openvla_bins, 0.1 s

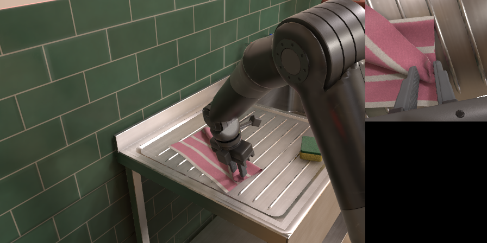R 159 138 967, 30 71 64, 69 30 -66, 24. Camera 619, -5 -88 -47

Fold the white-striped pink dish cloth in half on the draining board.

128 118 127 124 115 121 55
